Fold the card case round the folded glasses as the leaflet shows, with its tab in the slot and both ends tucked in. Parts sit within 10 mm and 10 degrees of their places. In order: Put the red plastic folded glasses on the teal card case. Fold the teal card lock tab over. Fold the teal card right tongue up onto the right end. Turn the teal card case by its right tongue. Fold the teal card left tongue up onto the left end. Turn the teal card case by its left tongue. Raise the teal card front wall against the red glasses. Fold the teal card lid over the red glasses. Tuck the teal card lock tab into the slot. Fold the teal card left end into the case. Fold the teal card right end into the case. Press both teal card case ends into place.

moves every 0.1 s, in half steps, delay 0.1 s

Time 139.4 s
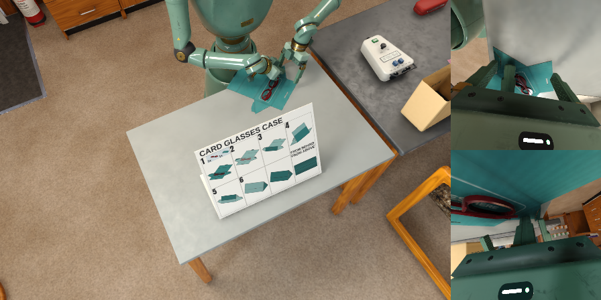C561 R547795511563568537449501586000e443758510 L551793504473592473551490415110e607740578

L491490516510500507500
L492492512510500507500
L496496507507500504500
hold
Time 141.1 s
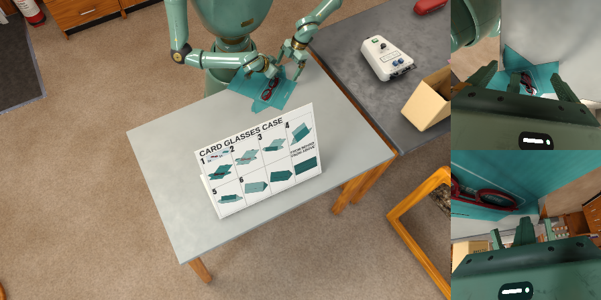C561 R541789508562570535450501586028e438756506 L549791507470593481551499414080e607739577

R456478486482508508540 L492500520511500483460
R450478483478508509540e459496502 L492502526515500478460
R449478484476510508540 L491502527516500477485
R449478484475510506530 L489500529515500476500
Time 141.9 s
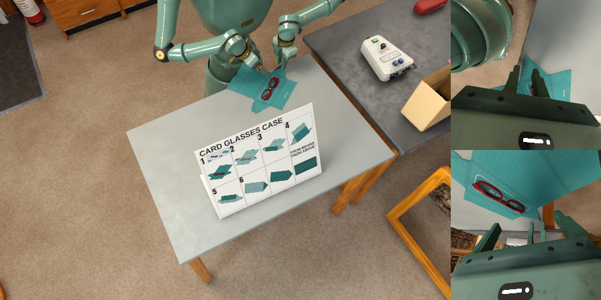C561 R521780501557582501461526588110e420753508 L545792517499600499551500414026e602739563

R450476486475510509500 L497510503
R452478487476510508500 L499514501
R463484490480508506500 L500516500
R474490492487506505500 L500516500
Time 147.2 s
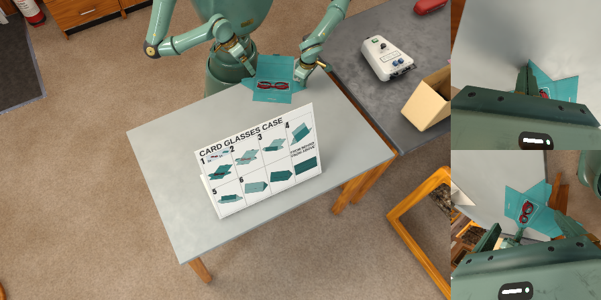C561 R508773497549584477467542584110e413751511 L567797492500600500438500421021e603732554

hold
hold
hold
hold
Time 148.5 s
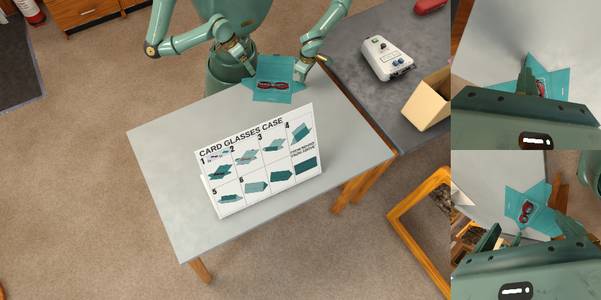C561 R508773497549584477467542584110e413751511 L564788492495600498445496417000e606729554

L462472502498476517500
L462476502498476517500
L459482502500476517500
L459490502502478518500
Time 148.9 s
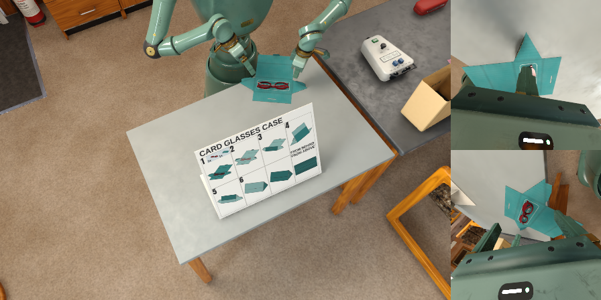C561 R508773497549584477467542584110e413751511 L556782493484598494462488408000e607729555

L458498504502480521500
L458502507503480523500e488524516
L458502510505480521500
L458504510503478520500
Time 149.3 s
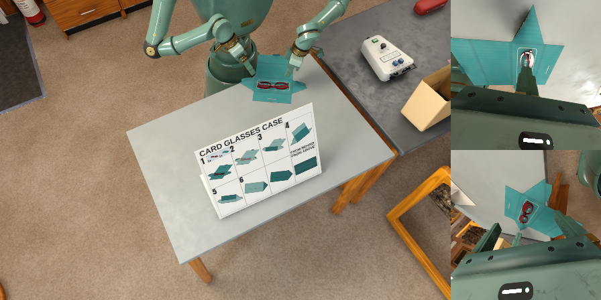C561 R508773497549584477467542584110e413751511 L546782494470595493479486403000e604733557

L458504507503478520500
L458502507502480521500
L461500507502480521500
L459502505505480521500
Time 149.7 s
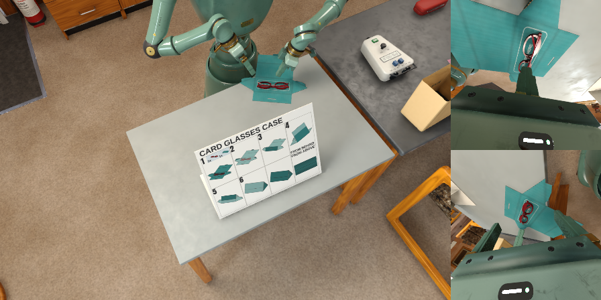C561 R508773497549584477467542584110e413751511 L537783495457590489497486401000e602738561

L455502504505480521500
R500500500 L456502503502478521500
L459500505502478521500
L461500507503480520500
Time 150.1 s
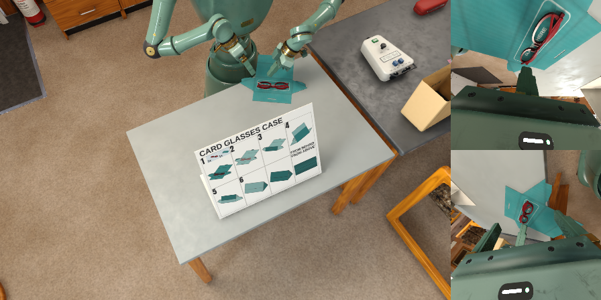C561 R508774497549584477467542584110e413751511 L527783496444581483518491402000e598743565

L459500505503480520500
L459500505503480523500
L461500507503480520500
L468500505502484516500
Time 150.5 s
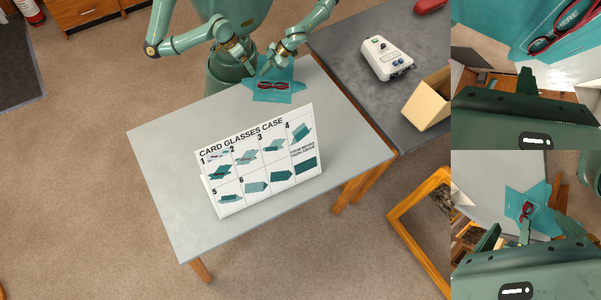C561 R508774497549584477467542584110e413751511 L519783497436574477531497405000e594748570

L477500503500490511500
L490500502500494506500
hold
hold
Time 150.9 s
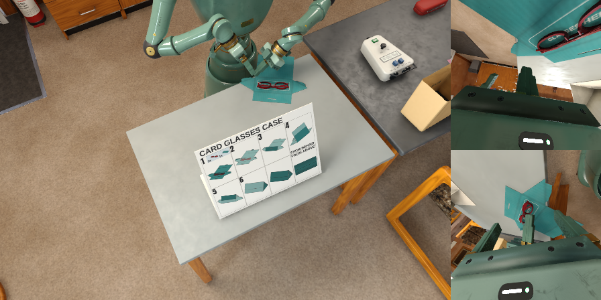C561 R508774497549584477467542584110e413751511 L515784498433569473538500408000e592750573

R500506500 L496506499
R501514499 L491514497
R500522497 L486522495
R500526497 L481528491
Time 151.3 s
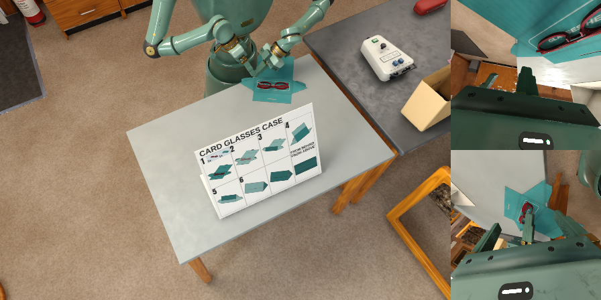C561 R509776497549584477467543584110e412751511 L514786497433569473538500408000e590751572

R500528497500498500500 L479532491
R500530497 L479532493
R500528497 L484526496
R500526497 L491520497
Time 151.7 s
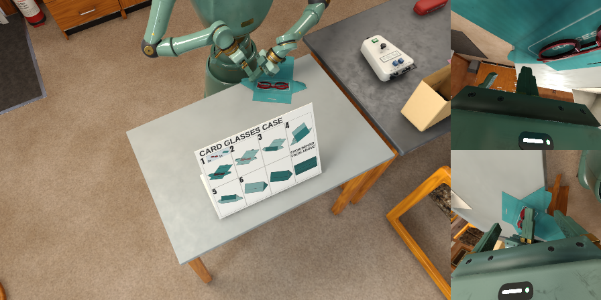C561 R509783496550584478466542584110e411750512 L509793495433569473538500407000e585753571

R500522497 L496514499
R500520497 L500512500e490506505
R501520496 L500510500
R501520496 L500512500
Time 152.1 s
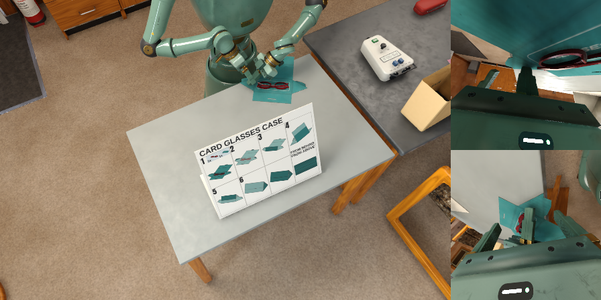C561 R509787495550584478466542584110e410750512 L508795495433569473538500408000e583754571

R500520497 L501514501
R500518497 L503516503
R500514497
R500510500
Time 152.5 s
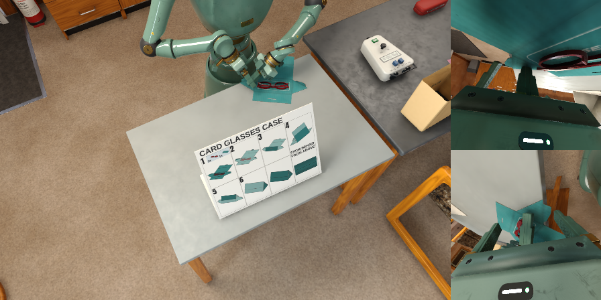C561 R509792495550584478466542584110e410750512 L508795494432568472538500408000e583754571

hold
hold
hold
R501500496
R503500494
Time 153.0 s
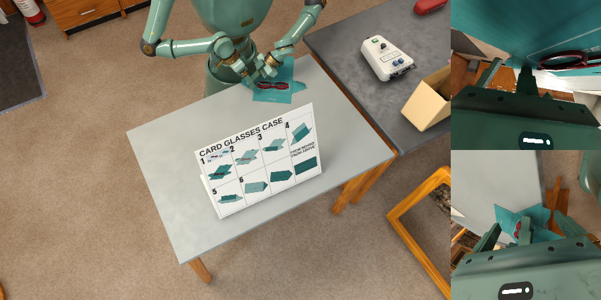C561 R509792495550584478466542584110e410750512 L508795494432568472538500408000e583754571

R504500493
R504498493
R503496494
R503494494
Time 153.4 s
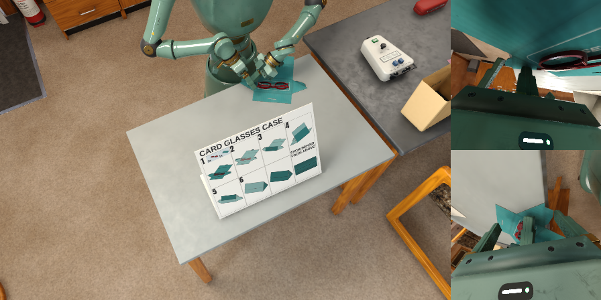C561 R510792493550584478466542584110e410750512 L508795494432568472538500408000e583754571

R501492496
R503492494
R504492493
R503492491
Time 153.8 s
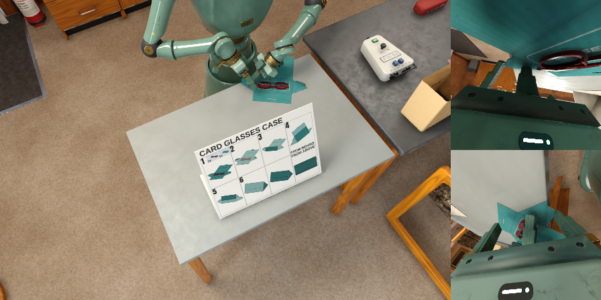C561 R510791493549584478466542584110e411750511 L508795495432568472538500408000e583754572

R503492491
R503494491
R504496490501500501500
R505498491506500503500
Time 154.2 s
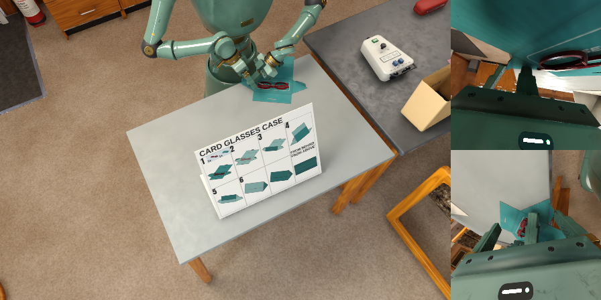C561 R510790492549585479466541584110e412750510 L508795495432568472538500408000e583754572

R505500491509500503500
R504500493509500503500
R503500491510500504500
R503502491510500504500
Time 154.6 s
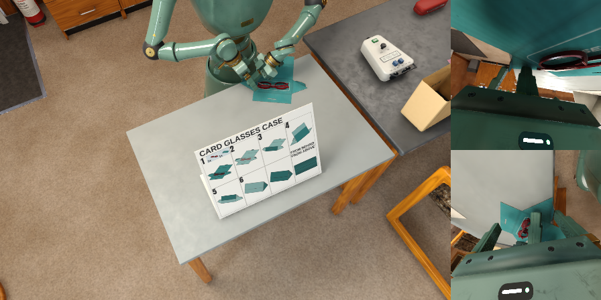C561 R511790490547587485464534587110e414750507 L508795495432568472538500408000e583754571

R504502493510502504500
R503502494510502504500
R501504496510500504500
R500504494510500504500
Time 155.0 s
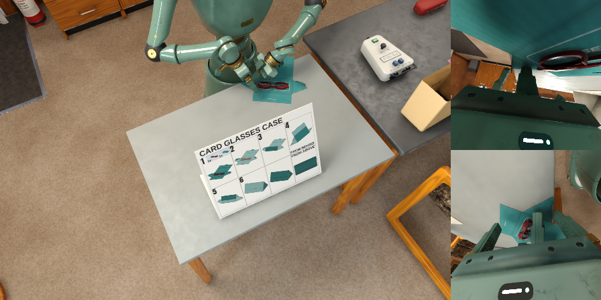C561 R511791489544590492464526590110e416750504 L508795495432568472538500408000e583754571

R500504494510500504500
R503504494507500504500e511502494
R501504496506500503500
R500502497506500503500
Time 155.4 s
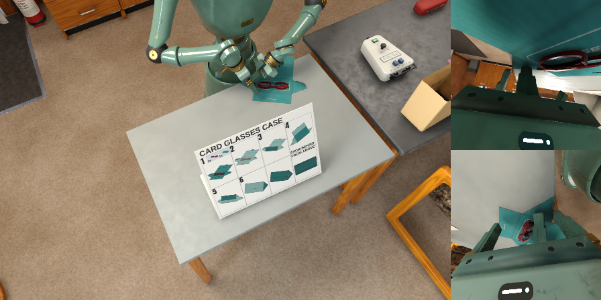C561 R512791489541591498463519591110e418750502 L508795495432568472538500408000e583754571

hold
hold
hold
hold
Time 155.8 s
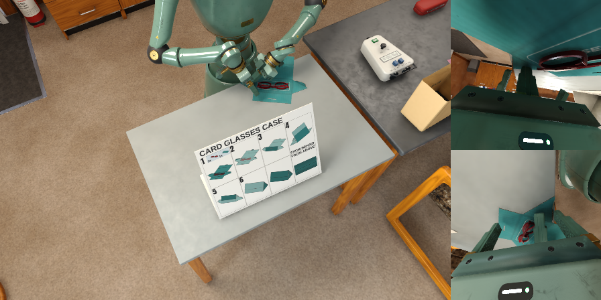C561 R512792489541591499463517591110e419750502 L508795495432568472538500408000e583754571

R501502496
R501502496501500501500
R501504496504500501500
R501506496504500501500
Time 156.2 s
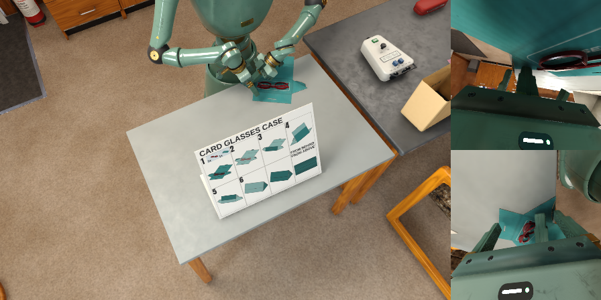C561 R512792488540592501463515592110e419749501 L508795495432568472538500408000e583754571

R501506496506500503500
R501508496506500503500
R503506494504500501500
R503506494503500500500
